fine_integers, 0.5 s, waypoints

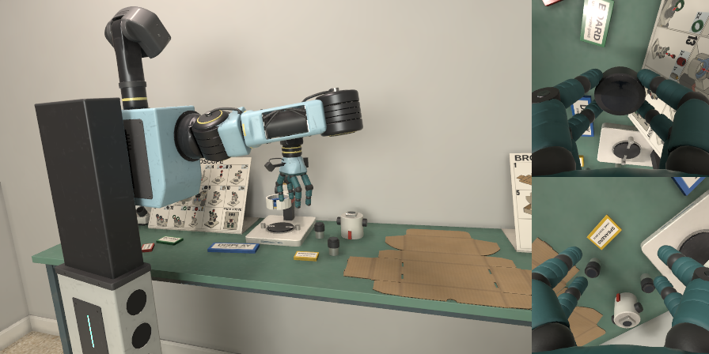R 378 -264 960, 0 0 -100, 50 86 0, 74, tips 18 -45 131, 19 45 131, -19 46 131, -19 -45 131. L 372 180 951, 0 0 -100, 94 35 0, 32, tips 19 24 130, 19 -25 131, -19 -25 131, -19 24 131. Base. Camera -600 -775 1262, 83 52 -20, 51 -86 -7
37807,-26388,95998,-8205,-30319,-72,7399,1831,-4546,13101,1857,4473,13141,-1857,4578,13129,-1857,-4533,13124,37249,17956,95123,-17915,-25807,13,3234,1902,2381,13020,1857,-2473,13059,-1857,-2517,13082,-1857,2442,13073,0,0,0

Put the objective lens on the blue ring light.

37807,-26608,95931,-8204,-30309,-78,7370,1827,-4525,13102,1857,4464,13148,-1857,4541,13132,-1857,-4498,13126,37245,17721,95196,-17911,-25791,-23,1746,1904,1318,12734,1857,-667,12494,-1857,-560,12482,-1857,521,12490,3165,-10992,-1269
